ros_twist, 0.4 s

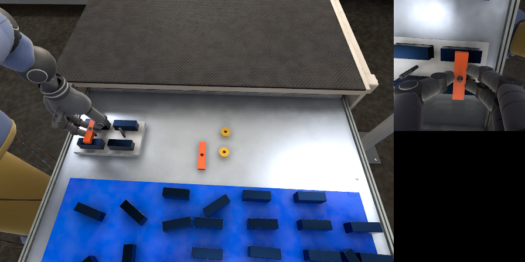R 434 191 68, 0 1 -100, -99 -15 0, 16, tips 0 -19 176, 15 20 178, -15 19 178. Base. Camera 848 -98 670, -12 49 -86, 98 20 -3

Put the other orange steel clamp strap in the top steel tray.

twist: {linear: {x: 0.015, y: 0.003, z: 0.106}, angular: {x: 0.00, y: 0.00, z: 0.00}}
gripper: {position: 0.001}
thumb: {thumb_x: 0.000, thumb_y: 0.005, thumb_z: -0.002}
index: {index_x: 0.000, index_y: -0.003, index_z: 0.000}
middle: {middle_x: 0.000, middle_y: -0.003, middle_z: -0.003}
cmd_vel: {linear: {x: 0.000, y: 0.000}, angular: {z: 0.000}}
